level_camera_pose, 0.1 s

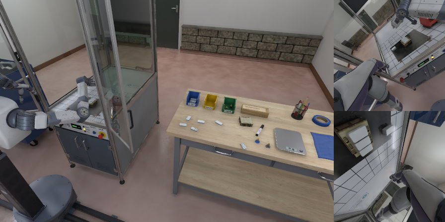R -639 880 1587, 66 40 64, -75 36 55, 96, tips 15 -12 123, 21 106 124, 4 106 125, -13 107 122, -28 104 102. L -1020 780 1210, 0 100 0, -34 0 -94, 96, tips 15 12 123, 21 -106 124, 4 -106 125, -13 -107 122, -28 -104 102. Base. Camera 1860, 0 60 80, 100 0 0
R340720647566540564425536555096t500500500i500500500m500500500r500500500l500500500 L245695552500600500466500406096t500500500i500500500m500500500r500500500l500500500 B500500500

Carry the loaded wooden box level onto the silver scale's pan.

R336728645554566552417533545096
